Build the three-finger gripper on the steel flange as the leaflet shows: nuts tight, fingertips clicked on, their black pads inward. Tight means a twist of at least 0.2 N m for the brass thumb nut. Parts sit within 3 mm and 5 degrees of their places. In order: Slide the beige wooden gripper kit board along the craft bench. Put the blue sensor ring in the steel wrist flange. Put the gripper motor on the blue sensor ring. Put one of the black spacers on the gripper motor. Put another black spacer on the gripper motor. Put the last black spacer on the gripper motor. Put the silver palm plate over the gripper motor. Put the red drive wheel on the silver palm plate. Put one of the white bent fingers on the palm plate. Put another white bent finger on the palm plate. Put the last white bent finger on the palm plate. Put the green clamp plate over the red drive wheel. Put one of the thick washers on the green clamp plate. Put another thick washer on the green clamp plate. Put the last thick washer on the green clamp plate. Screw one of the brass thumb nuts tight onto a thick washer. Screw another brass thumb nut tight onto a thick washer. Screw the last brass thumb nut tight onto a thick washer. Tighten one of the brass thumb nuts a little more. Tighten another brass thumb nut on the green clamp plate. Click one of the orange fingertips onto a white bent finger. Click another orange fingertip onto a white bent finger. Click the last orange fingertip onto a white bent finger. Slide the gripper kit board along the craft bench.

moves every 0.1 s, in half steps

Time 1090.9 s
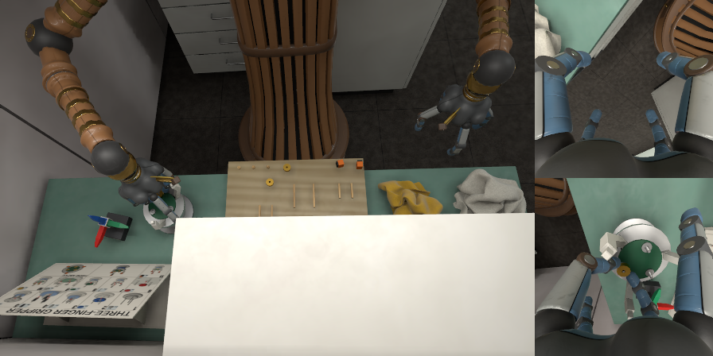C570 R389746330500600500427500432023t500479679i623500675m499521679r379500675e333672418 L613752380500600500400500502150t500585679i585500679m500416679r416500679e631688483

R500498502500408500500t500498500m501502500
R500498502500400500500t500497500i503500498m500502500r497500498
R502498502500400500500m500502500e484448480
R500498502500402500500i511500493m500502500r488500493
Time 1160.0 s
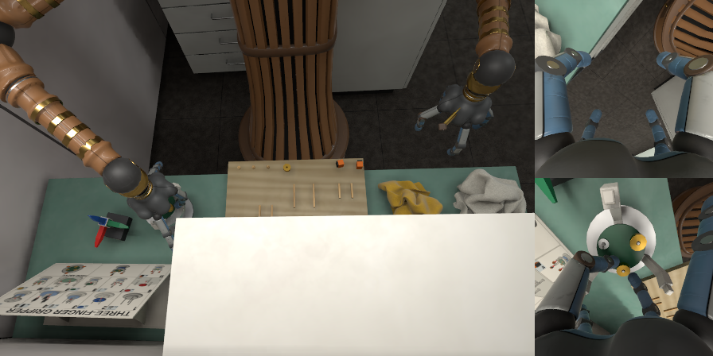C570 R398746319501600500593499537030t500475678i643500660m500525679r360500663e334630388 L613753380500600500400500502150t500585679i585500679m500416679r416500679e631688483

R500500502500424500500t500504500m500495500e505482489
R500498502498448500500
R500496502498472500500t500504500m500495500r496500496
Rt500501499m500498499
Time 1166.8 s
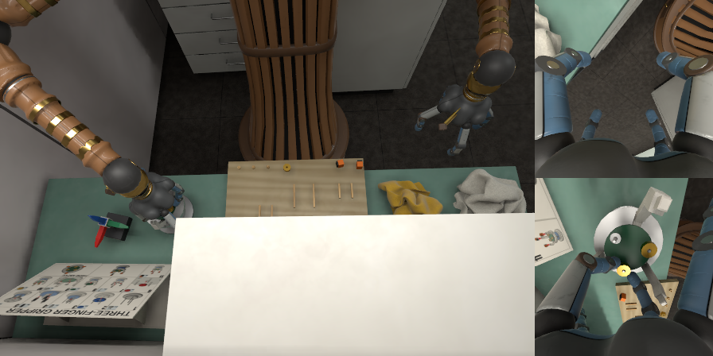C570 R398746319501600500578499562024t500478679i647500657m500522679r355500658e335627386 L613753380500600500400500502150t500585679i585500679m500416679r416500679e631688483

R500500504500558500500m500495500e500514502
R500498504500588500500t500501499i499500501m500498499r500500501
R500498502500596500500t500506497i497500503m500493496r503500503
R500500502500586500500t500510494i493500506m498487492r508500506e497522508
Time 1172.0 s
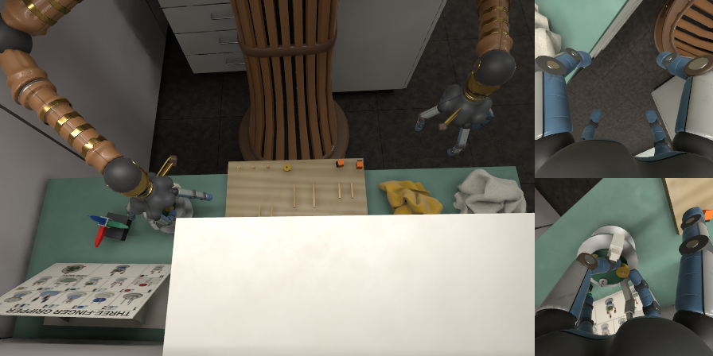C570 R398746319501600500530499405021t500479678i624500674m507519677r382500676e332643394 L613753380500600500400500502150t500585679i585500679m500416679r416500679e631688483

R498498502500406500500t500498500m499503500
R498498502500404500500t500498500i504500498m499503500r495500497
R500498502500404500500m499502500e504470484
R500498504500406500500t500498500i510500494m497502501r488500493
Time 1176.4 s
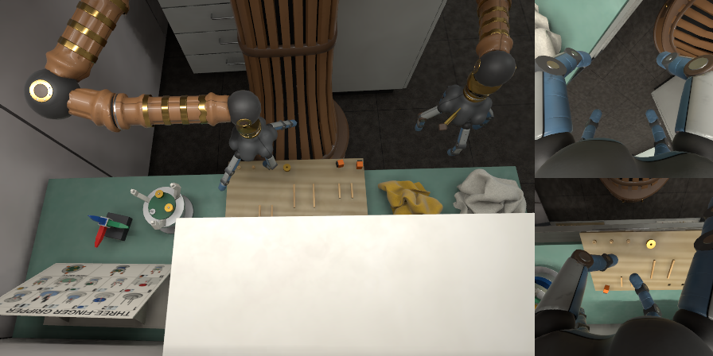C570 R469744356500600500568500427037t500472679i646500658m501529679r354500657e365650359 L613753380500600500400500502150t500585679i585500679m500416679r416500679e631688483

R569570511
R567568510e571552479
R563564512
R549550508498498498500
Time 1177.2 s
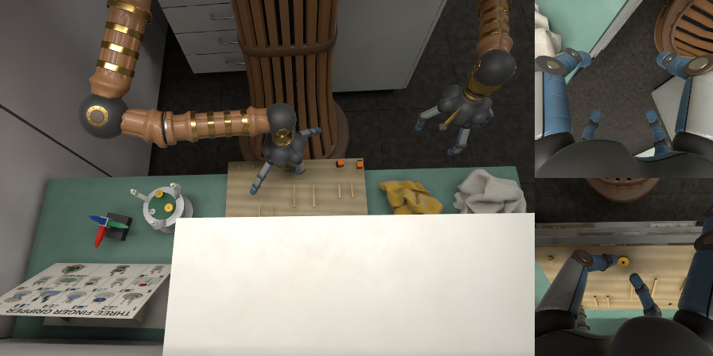C570 R487762359501600500569499428037t500472679i646500658m501529679r354500657e386666354 L613753380500600500400500502150t500585679i585500679m500416679r416500679e631688483

R498498502500500500500
hold
R500504500
R498516500
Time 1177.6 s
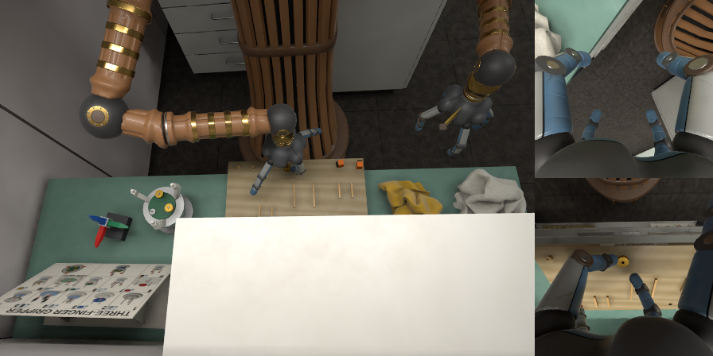C570 R487762358500600500569500427037t500472679i646500658m501529679r354500657e386666354 L613753380500600500400500502150t500585679i585500679m500416679r416500679e631688483

R496526500
R496528500500500500500
R498526500
R500522502500500500500
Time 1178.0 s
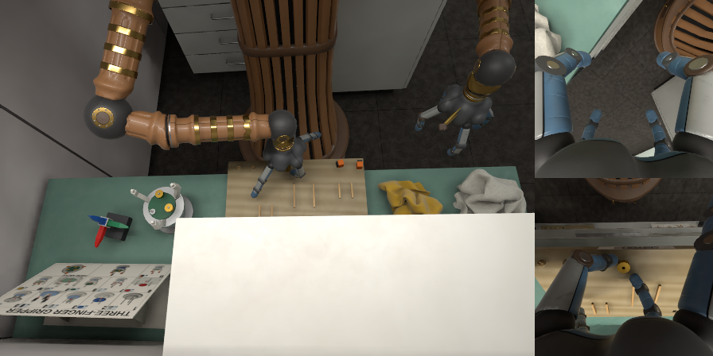C570 R487769358500600500569500428037t500472679i646500658m501529679r354500657e387669355 L613753380500600500400500502150t500585679i585500679m500416679r416500679e631688483

R498516502e506500497
R498508502e504498497
hold
hold
Rt500505500m499496500
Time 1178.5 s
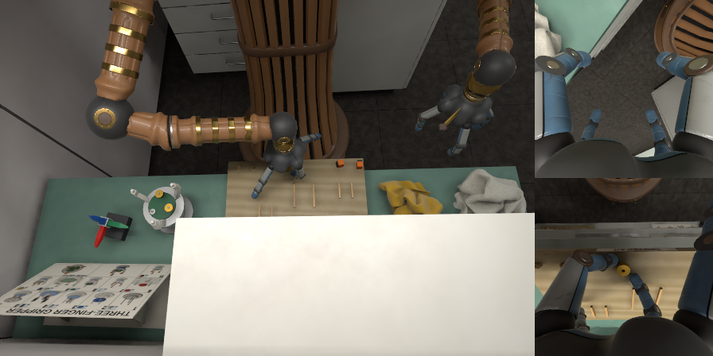C570 R487770358500600500569500428037t500472679i646500658m501529679r354500657e388670355 L613753380500600500400500502150t500585679i585500679m500416679r416500679e631688483

Rt500510500m499491500
Rt500511500m500488500
Rt500504498i499500501m500495498r501500501
Rt500506496i496500504m500490495r506500505
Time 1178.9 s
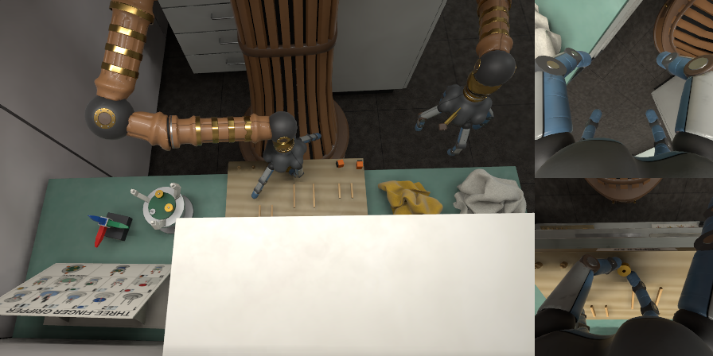C570 R487770358500600500569500428022t500480680i646500658m500522680r354500658e388670355 L613753380500600500400500502150t500585679i585500679m500416679r416500679e631688483

Rt500510494i493500506m500485491r508500506
R498494502t500511494i491500507m500485491r508500506
R498484502i491500507m499485492r508500506
R498472502i494500504r508500505
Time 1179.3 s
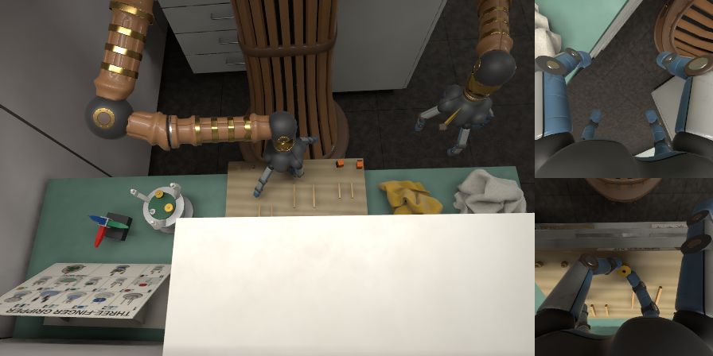C570 R487769358500600500569500428019t500481678i633500668m501520678r364500665e387669355 L613753380500600500400500502150t500585679i585500679m500416679r416500679e631688483

R498462502i498500502r508500505
R498462502r508500505
R500478502i501500499r507500504
Ri499500500r507500504
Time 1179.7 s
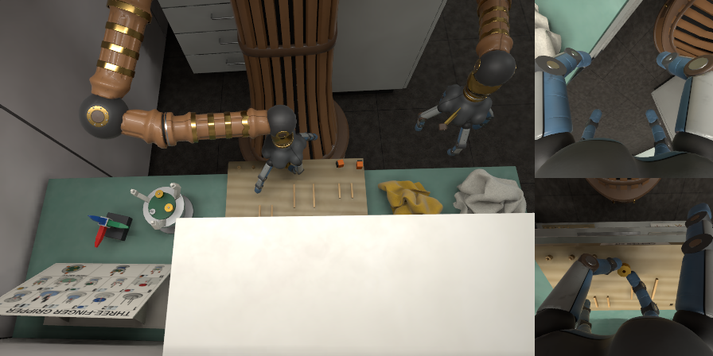C570 R487762358500600500569500427019t500481678i629500671m501520678r374500671e386666354 L613753380500600500400500502150t500585679i585500679m500416679r416500679e631688483

Ri497500502r507500504
R498498502i495500503r506500503
Ri495500503r506500503
Ri498500501r505500503
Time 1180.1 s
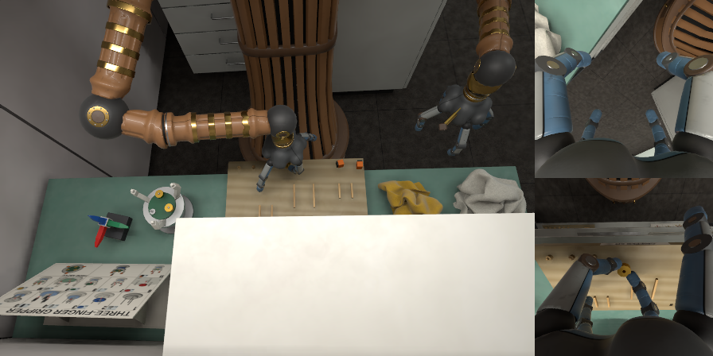C570 R487762358500600500569500428019t500481678i626500673m501520678r381500675e386666354 L613753380500600500400500502150t500585679i585500679m500416679r416500679e631688483

Ri498500501
R496498501
hold
Ri498500501
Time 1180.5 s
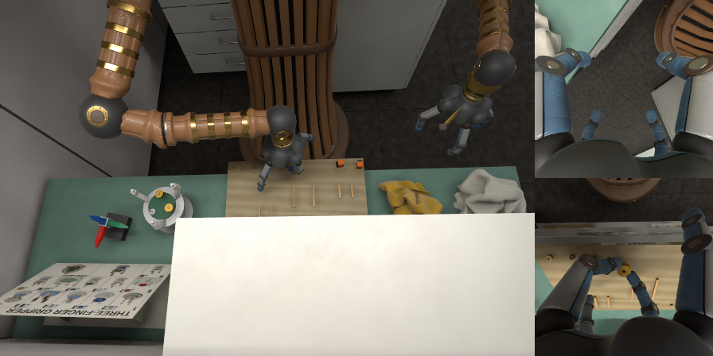C570 R487762358500600500569500428019t500481678i622500675m501520678r385500677e386666354 L613753380500600500400500502150t500585679i585500679m500416679r416500679e631688483

hold
hold
R482486496500504500500
R459466487500510500500e461474507
R438450478500514500500i498500501m498486493e440460513
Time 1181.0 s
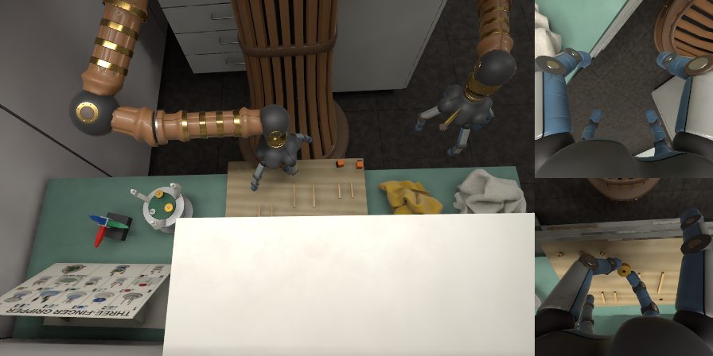C570 R481757356500600500565500424019t500481678i622500675m500520678r385500677e382664355 L613753380500600500400500502150t500585679i585500679m500416679r416500679e631688483

R425440472500518500500e427456521
R419436472500520500500e424454529
R419434472500518500500e425452533
R421434470500518500500e429448533
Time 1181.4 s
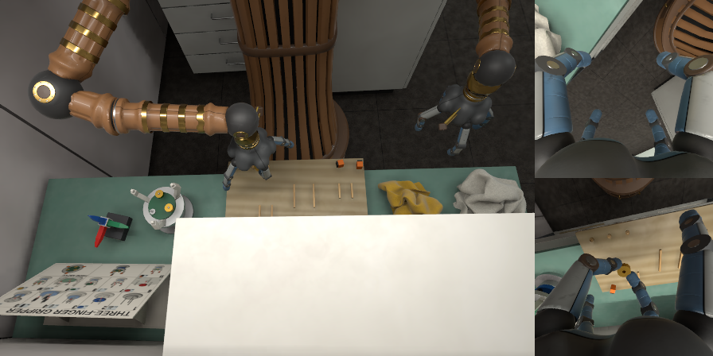C570 R464743349501600500554499416019t500481678i620500676m500520678r385500677e364653361 L613753380500600500400500502150t500585679i585500679m500416679r416500679e631688483

R419436470502520502500
R419436470502520502500
R419438470500518500500
R415442469500518500500i499500500m499485492
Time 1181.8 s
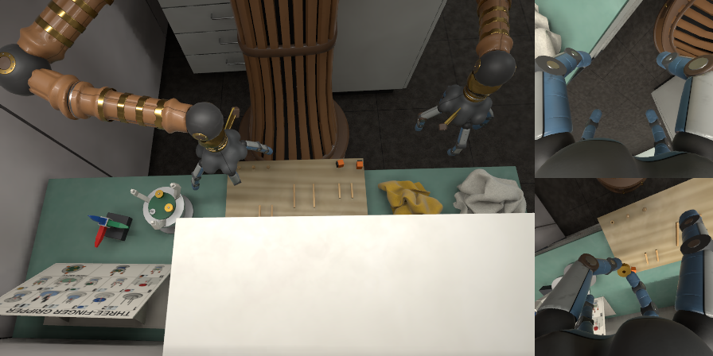C570 R446729342501600500541500409019t500481678i620500676m500520678r385500677e349643371 L613753380500600500400500502150t500585679i585500679m500416679r416500679e631688483

R411448469500520502500e446452548
R409458466500520502500
R406468466500520500500i497500501
R402478463500520500500
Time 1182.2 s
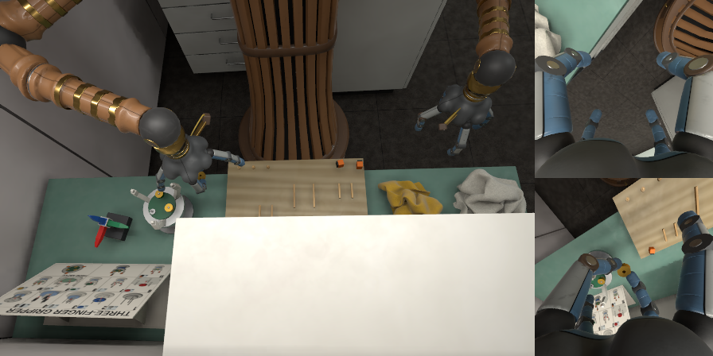C570 R426721334501600500526500403019t500481678i617500676m500520678r385500677e337635384 L613753380500600500400500502150t500585679i585500679m500416679r416500679e631688483

R400488463500520502500e465482550
R402500463500518502500e472484543
R402510463500518502500e477494539
R406524464500520500500e481506536
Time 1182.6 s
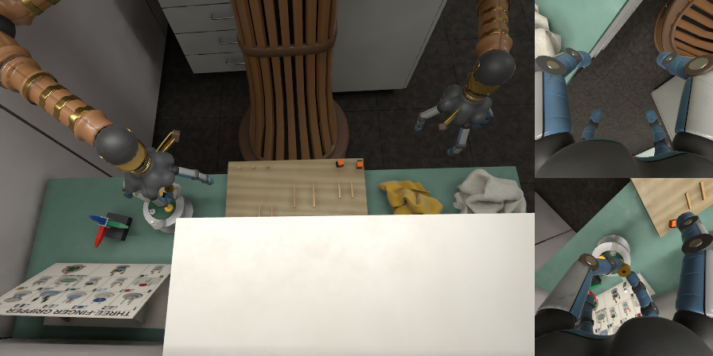C570 R404722325500600500512500401019t500481678i616500677m500520678r385500677e330632395 L613753380500600500400500502150t500585679i585500679m500416679r416500679e631688483

R409536466500520500500
R417552469498520502500
R431566475498520502500
R448562481498516502500
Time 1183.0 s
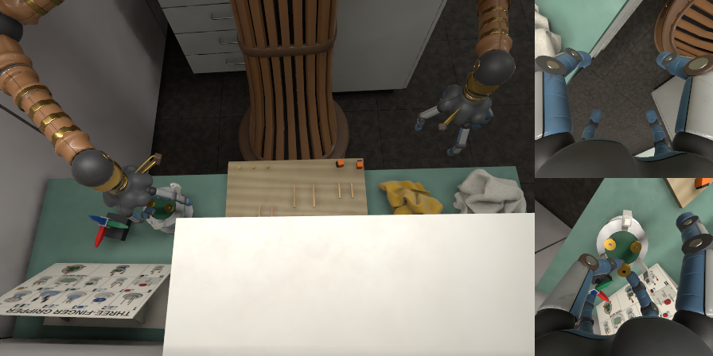C570 R387735319501600501497501400019t500481678i616500677m500520678r385500677e328639401 L613752380500600500400500502150t500585679i585500679m500416679r416500679e631688483

R465550488498512502500e504524502
R482530496
R496510501
R502498502
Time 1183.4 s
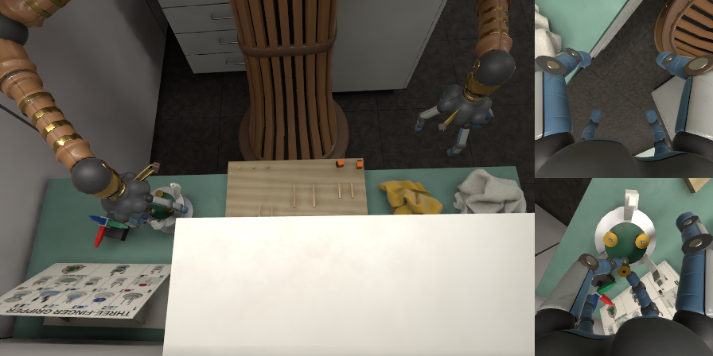C570 R383740317500600500493500400019t500481678i616500677m500520678r385500677e328642402 L613752380500600500400500502150t500585679i585500679m500416679r416500679e631688483

hold
hold
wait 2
R504498500
hold
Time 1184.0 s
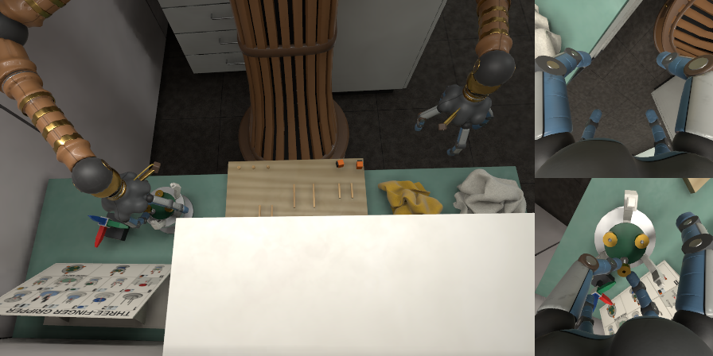C570 R384740317500600500493500400019t500481678i616500677m500520678r385500677e328642402 L613752380500600500400500502150t500585679i585500679m500416679r416500679e631688483

hold
Rt500509495i499500500m500484491
hold
R500500502
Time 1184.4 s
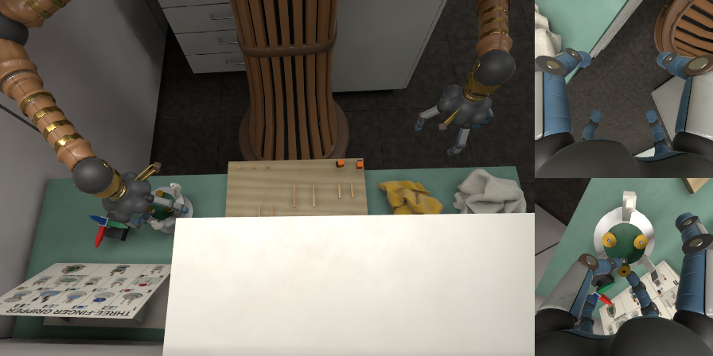C570 R384740317500600500493500400019t500481678i615500677m500520678r385500677e328642401 L613752380500600500400500502150t500585679i585500679m500416679r416500679e631688483

R498504502
R498508504
R500508504
R500508502
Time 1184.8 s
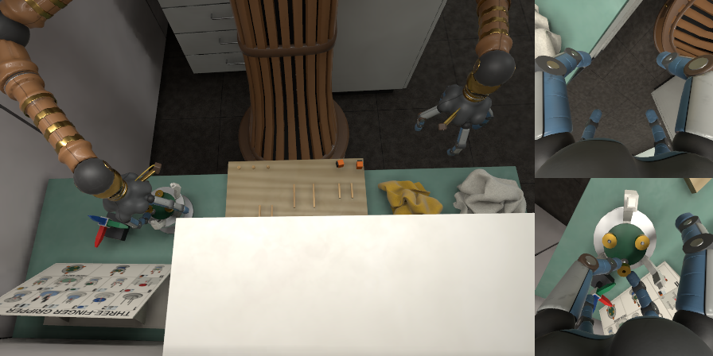C570 R384742317500600500493500400019t500481678i615500677m500520678r385500677e329643402 L613752380500600500400500502150t500585679i585500679m500416679r416500679e631688483

R500508502
R500510502
R500512502
R500512502
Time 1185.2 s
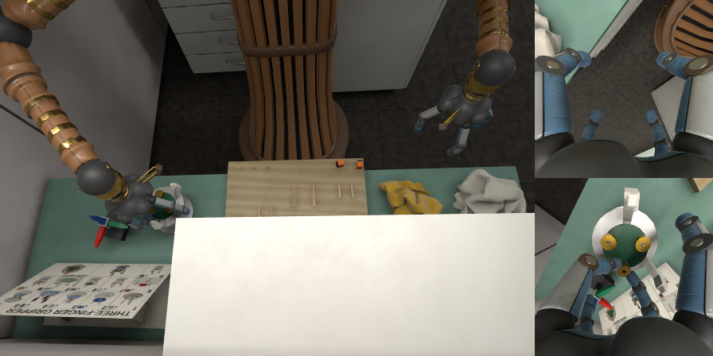C570 R383744317500600500493500400019t500481678i615500677m500520678r385500677e329645402 L613752380500600500400500502150t500585679i585500679m500416679r416500679e631688483

R500508502
hold
Rt500510495m498485492
hold
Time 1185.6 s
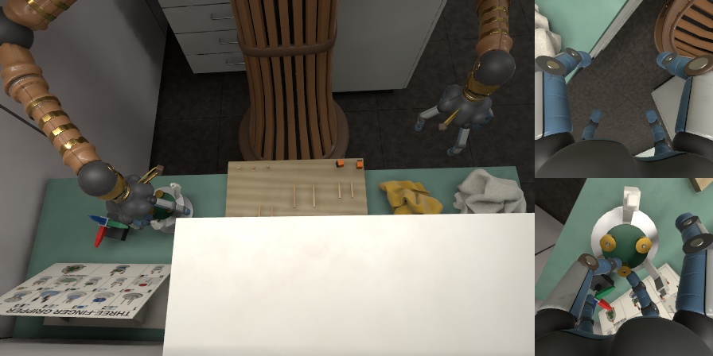C570 R383745317500600500493500400019t500481678i615500677m500520678r385500677e329645401 L613753380500600500400500502150t500585679i585500679m500416679r416500679e631688483

R500500502500512500500
R500500502500550500500e502514502
R500500502500584500500
R500500502500596500500e505532509
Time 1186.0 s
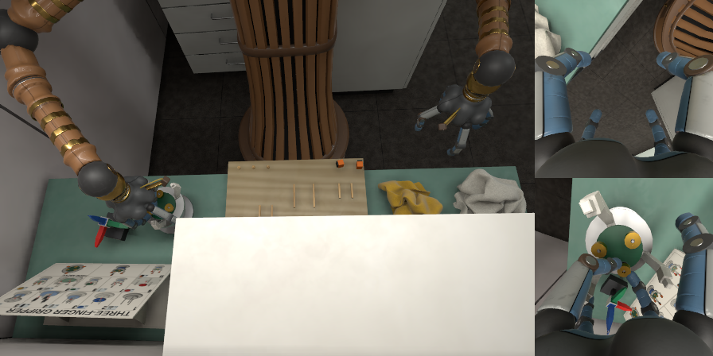C570 R383745317500600500451500413019t500481678i615500677m500520678r385500677e330649402 L613753380500600500400500502150t500585679i585500679m500416679r416500679e631688483

R500500502500598500500
R500500502500598500500e507534511
R500500502498598500500
R500500504498598500500e509538511
